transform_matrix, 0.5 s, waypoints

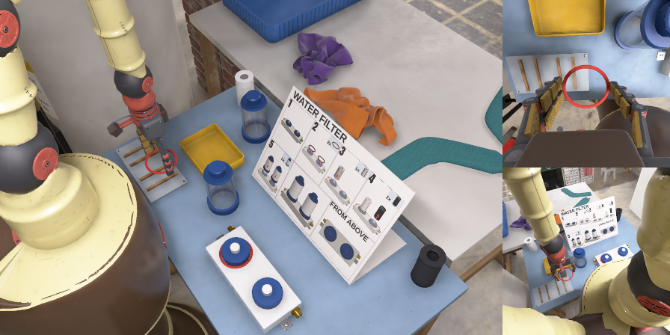R 252 241 150, 0 1 -100, 24 -97 0, 84. Camera 250 -620 1134, 17 59 -79, 93 -35 -6
matrix: 0.972 0.237 0.003 0.252 0.237 -0.972 0.006 0.241 0.004 -0.005 -1.000 0.150; gripper: 0.084

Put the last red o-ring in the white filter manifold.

matrix: 0.971 0.238 -0.001 0.287 0.238 -0.971 -0.002 0.131 -0.001 0.002 -1.000 0.201; gripper: 0.080
